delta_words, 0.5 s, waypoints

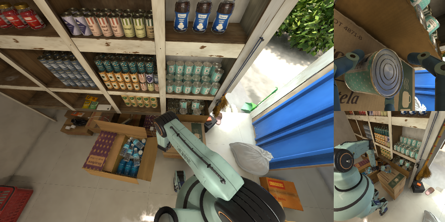R 91 948 403, 45 47 76, 86 -44 -24, 79, tips 0 -53 147, 36 21 146, -42 25 147. Base. Camera 1079, 0 85 53, 100 0 0

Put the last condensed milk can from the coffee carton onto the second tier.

R right 0 close 5t500500500i493496500m500500499 B500500500
